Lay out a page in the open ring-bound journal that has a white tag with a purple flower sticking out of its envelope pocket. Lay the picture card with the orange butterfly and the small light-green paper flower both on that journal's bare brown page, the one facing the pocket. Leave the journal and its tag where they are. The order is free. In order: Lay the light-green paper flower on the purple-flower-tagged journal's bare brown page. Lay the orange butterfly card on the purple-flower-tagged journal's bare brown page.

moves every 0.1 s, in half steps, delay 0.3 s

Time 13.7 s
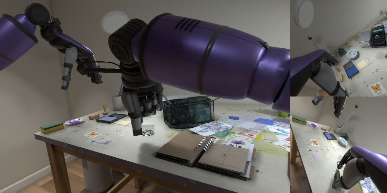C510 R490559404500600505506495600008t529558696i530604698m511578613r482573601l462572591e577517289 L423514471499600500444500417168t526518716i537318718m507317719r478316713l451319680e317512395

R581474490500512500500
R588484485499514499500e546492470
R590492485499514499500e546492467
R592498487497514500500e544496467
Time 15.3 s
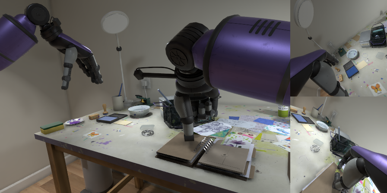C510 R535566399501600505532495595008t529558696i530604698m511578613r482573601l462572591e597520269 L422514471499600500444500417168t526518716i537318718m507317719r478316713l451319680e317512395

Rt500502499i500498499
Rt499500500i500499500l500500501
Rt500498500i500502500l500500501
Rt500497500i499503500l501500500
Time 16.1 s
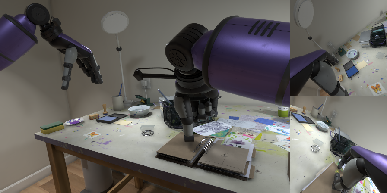C510 R535566399502600505532495595013t529554696i530608698m511578614r482573601l461572592e597520269 L423514471499600500444500417168t526518716i537318718m507317719r478316713l451319680e317512395

Rm500500504r500501505l500500503
Rm499500504r500500504
Rm499500503r500500504l501500503
R499498496m500500503r500499503l501500503
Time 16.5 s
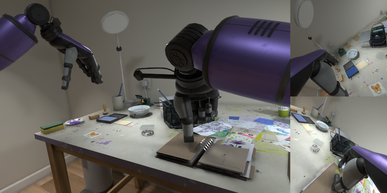C510 R535566399501600505532495595018t529551696i529613698m511576626r482572609l462570597e597520269 L423514471499600500444500417168t526518716i537318718m507317719r478316713l451319680e317512395

R499494496m500500502l501500503
R499488496r500499501l501500502
R496474496r500499501l501499502
R490456493
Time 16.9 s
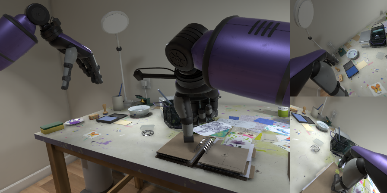C510 R535566399501600505532495595018t530551696i529614699m511576629r482571615l462569602e597520269 L422514471499600500444500417168t526518716i537318718m507317719r478316713l451319680e317512395

R476444485e496478524
R456444473
R446454469
R447470471
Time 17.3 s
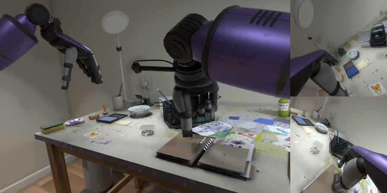C510 R533559398501600505532495594018t530551696i529614699m511576629r483570616l463568604e598519270 L423514471499600500444500417168t526518716i537318718m507317719r478316713l451319680e317512395

R463484480
R482496490
R494498497
hold
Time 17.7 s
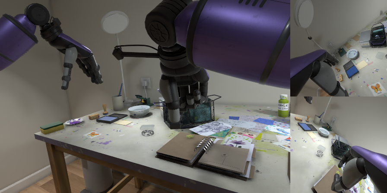C510 R523551392501600506533494594018t530551696i529614699m511576629r483570616l463568604e595517274 L422514471499600500444500417168t526518716i537318718m507317719r478316713l451319680e317512395

hold
Rt500499501i500502502
Rt499488512i497516514
Rt498464522i496542521m500500501
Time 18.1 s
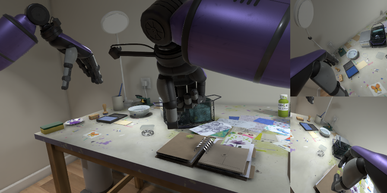C510 R522551391502600505532495595018t530551696i529614699m511576629r483570616l463568604e594517276 L423514471499600500444500417168t526518716i537318718m507317719r478316713l451319680e317512395

Rt497443518i496556514
Rt498450506i501545502
hold
Rt500488497
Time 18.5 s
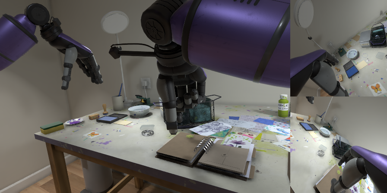C510 R522551391501600505532495595063t528524716i525649719m511576630r483570616l463568604e594517276 L422514471499600500444500417168t526518716i537318718m507317719r478316713l451319680e317512395

hold
hold
R480500503499492499500
R460500509497482500500
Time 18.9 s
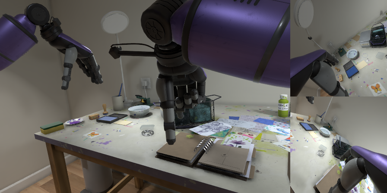C510 R522551391501600505532495595120t526482716i527681718m511576630r483570616l463568604e594517276 L422514471499600500444500417168t526518716i537318718m507317719r478316713l451319680e317512395

R444498515497474500500e490486521
R434494519499468499500
R429492520500466500500
R429494523501466501500
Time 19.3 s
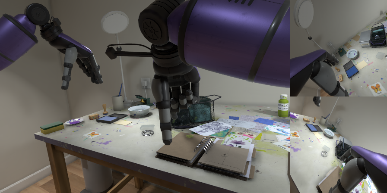C510 R515551393502600502520497598121t526481716i527681718m511576630r483570616l463568604e592515279 L422514471499600500444500417168t526518716i537318718m507317719r478316713l451319680e317512395

R429496526500466503500
R429498526500468503500
R432496529501468504500e478488526
R435496532503468503500e478486526
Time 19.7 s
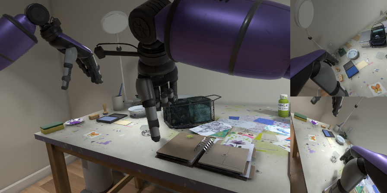C510 R500551398503600500494501600121t526481716i527681718m511576630r483570616l463568604e587511287 L423514471499600500444500417168t526518716i537318718m507317719r478316713l451319680e317512395

R435496534503468503500
R432498537503466506500
R434498539503468506500
R434500539504468504500e461486531
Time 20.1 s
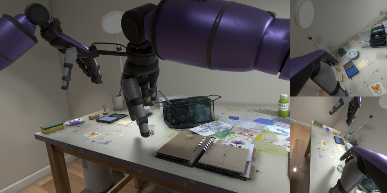C510 R488551405504600498472503596121t526481716i527681718m511576630r483570616l463568604e582507293 L423514471499600500444500417168t526518716i537318718m507317719r478316713l451319680e317512395

R432502537504468504500e468464536
R432506537504470504500e472444540
R438510540504470504500e466440540
R444518543503470506500e456448536
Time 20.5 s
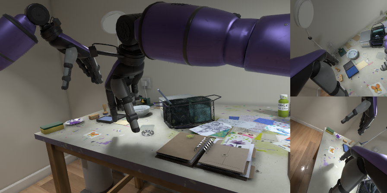C510 R472552414505600495444507583121t526481716i527681718m511576630r483570616l463568604e570498305 L423514471499600500444500417168t526518716i537318718m507317719r478316713l451319680e317512395

R458520540504476507500e458464529
R472520534507482507500e465482519
R486516523509488506500e477498509
R494512514507492504500e486506503
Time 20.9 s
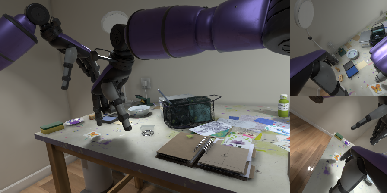C510 R460556422506600493427509568121t526481716i527681718m511576630r483570616l463568604e561485313 L422514471499600500444500417168t526518716i537318718m507317719r478316713l451319680e317512395

R497508506e496510499
hold
R500496497
hold
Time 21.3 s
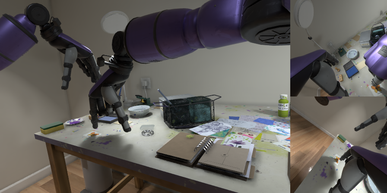C510 R457559427506600495420507560121t526481716i527681718m511576630r483570616l463568604e554480317 L422514471499600500444500417168t526518716i537318718m507317719r478316713l451319680e317512395

R499498499501500501500
hold
hold
hold
